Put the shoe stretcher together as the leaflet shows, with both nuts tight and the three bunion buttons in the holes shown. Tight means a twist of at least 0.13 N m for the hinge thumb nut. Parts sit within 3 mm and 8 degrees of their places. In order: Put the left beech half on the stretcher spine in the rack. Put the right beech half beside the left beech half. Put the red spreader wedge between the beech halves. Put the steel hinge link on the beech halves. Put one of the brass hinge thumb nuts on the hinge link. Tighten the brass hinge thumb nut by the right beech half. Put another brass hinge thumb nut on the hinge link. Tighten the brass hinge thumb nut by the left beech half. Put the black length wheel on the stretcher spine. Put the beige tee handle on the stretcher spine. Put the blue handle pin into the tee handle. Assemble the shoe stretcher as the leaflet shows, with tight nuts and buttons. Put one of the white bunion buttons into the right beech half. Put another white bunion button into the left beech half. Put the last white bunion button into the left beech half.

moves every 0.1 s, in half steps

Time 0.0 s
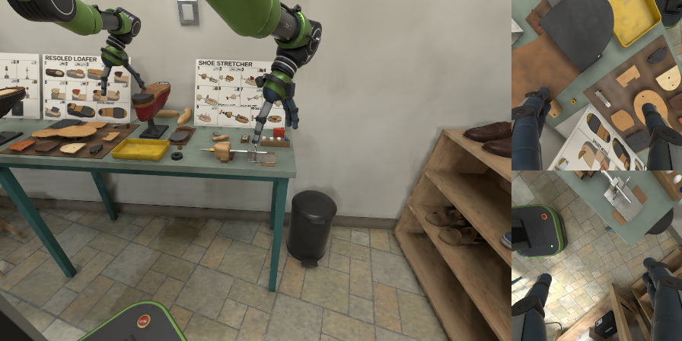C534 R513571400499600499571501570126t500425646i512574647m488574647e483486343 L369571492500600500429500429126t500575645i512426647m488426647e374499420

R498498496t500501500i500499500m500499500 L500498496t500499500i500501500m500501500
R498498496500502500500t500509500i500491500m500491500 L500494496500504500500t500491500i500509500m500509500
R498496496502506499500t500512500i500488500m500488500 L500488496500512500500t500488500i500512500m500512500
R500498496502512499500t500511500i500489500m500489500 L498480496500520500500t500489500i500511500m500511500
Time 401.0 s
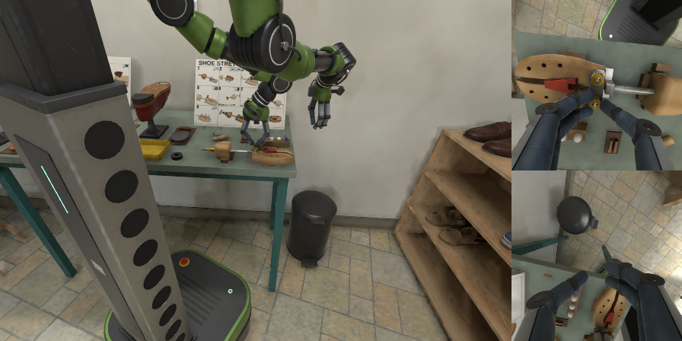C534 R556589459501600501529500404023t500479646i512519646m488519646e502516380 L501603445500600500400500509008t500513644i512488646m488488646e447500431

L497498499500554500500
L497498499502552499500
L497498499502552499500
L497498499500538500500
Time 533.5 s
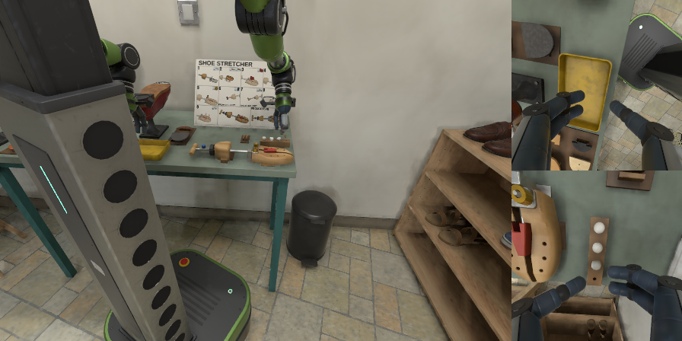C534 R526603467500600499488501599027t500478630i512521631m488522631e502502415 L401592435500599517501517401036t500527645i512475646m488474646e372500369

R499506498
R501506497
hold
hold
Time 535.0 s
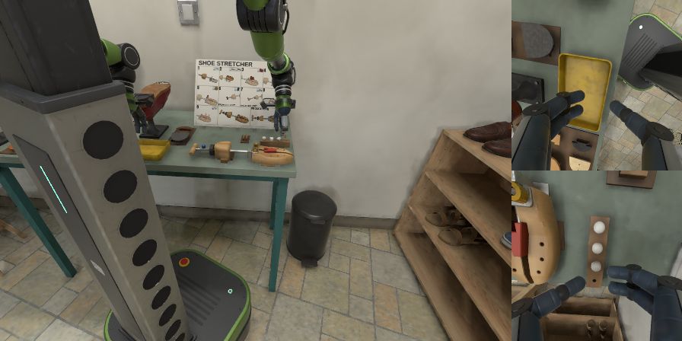C534 R526604467500600499488501599027t500477630i512521631m488522631e502501416 L401592435500599517501517401036t500527645i512475646m488474646e372500369

R499520498e501520502 L499522498e500522500
R499528498e501530502 L499530498e500532500
R500524500e500528500 L499526498e500528500
hold
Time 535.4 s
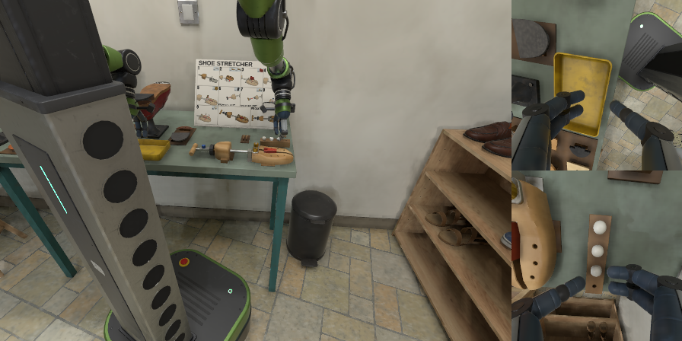C534 R526609467500600499488501599027t500477630i512521631m488522631e502505416 L401597435500599517501517401036t500527645i512475646m488474646e372505369

R499504498
hold
hold
hold
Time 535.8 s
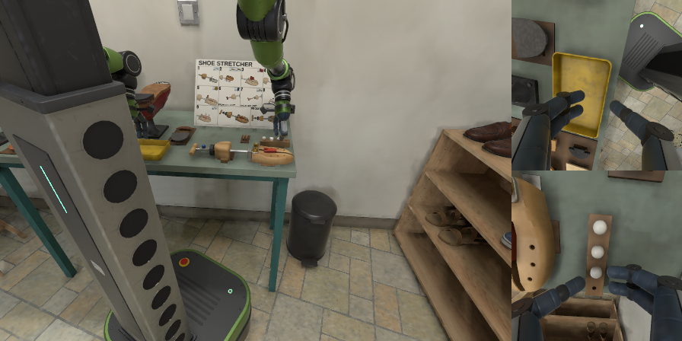C534 R526609467500600499488501599027t500477630i512521631m488522631e502506416 L401597435500599517501517401036t500527645i512475646m488474646e372505369

hold
Rt500503500i500498500m500498500
R500502500t500503499i500498499m500498499
R500504500t500502500i500498500m500498500
R500504500
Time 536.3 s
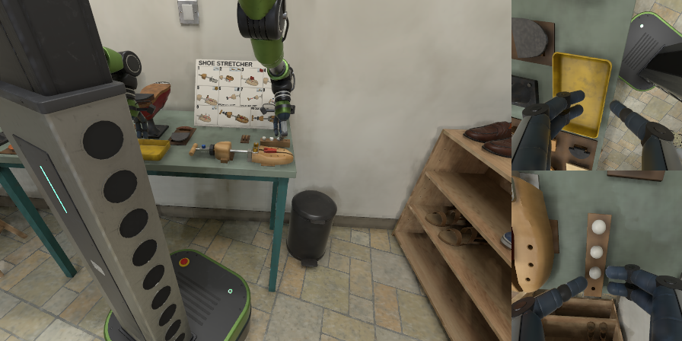C534 R526610467500600499487501599023t500480629i512519631m488520630e503505417 L401597435500599517501517401036t500527645i512475646m488474646e372505369

R501506497t500503499i500498499m500498499
R501506497t500501500i500499500m500499500
R501506497t500502499i500498499m500498499
R499504498t500500501i500500501m500500501
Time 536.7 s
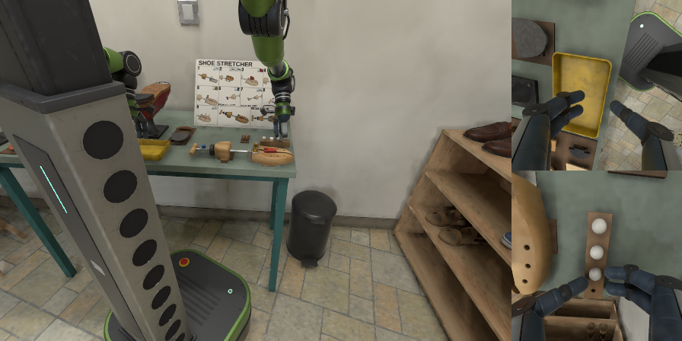C534 R526611467500600499487501599020t500481629i512518630m488518630e503504419 L401597435500599517501517401036t500527645i512475646m488474646e372505369

R498504496t500502500i500499500m500499500
R498504496t500501501
R499504498t500501499i500498499
Rt500500501i500499500m500499500
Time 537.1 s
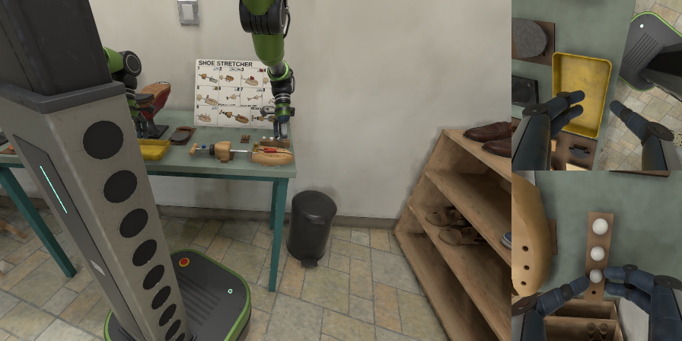C534 R526612467500600499488501599018t500483629i512517630m488518630e504502420 L401597435500599517501517401036t500527645i512475646m488474646e372505369

R499498498m500499500
Rt500500501
Rm500499500
hold
hold
